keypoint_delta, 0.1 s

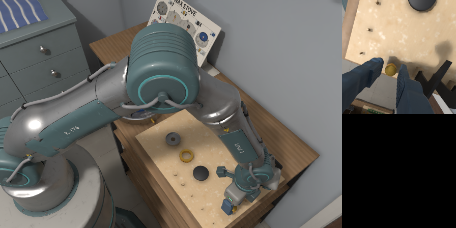R 200 838 313, -1 100 1, 75 0 66, 32. Camera 893, 0 78 62, 100 1 0

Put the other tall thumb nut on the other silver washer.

R499507500501501498501501498
